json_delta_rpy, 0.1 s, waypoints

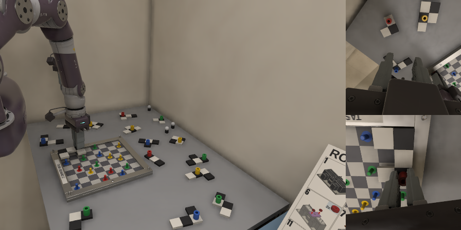R 310 123 43, 0 0 -100, -20 98 0, 15. L 333 349 202, 0 0 -100, 57 -82 0, 36. Base. Camera 132 -739 533, 53 75 -39, 83 -55 7

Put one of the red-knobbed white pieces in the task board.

{"right": {"position": {"x": 1.1, "y": 0.0, "z": -1.8}, "rotation": {"roll": 0.0, "pitch": -0.1, "yaw": 0.0}, "grip": 0.00}, "left": {"position": {"x": 0.9, "y": -0.1, "z": -0.4}, "rotation": {"roll": -0.1, "pitch": 0.3, "yaw": -0.5}}}
